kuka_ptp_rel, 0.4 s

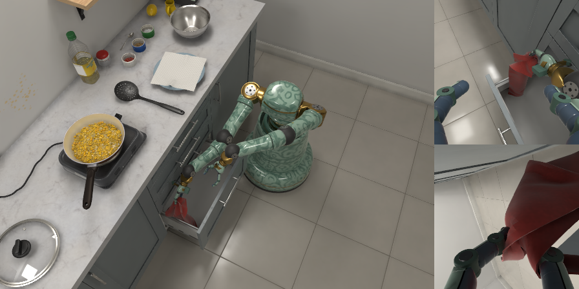R joints 86 4 33 31 -8 -42 162, 746 -281 567, 80 -5 -60, -59 15 -79, 0, tips 0 0 96, 0 7 99. L joints 137 -10 -115 42 -68 47 -67, 649 -135 781, 62 -36 -70, -50 -86 0, 59, tips 0 35 96, 0 -35 97. Torso joints 21. Camera 1258 266 2193, -47 -27 -84, -45 89 -3

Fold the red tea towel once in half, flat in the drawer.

R: PTP_REL {A1 -0.98, A2 0.23, A3 0.36, A4 -1.39, A5 0.68, A6 2.17, A7 -0.74}
L: GRIP(59.4)
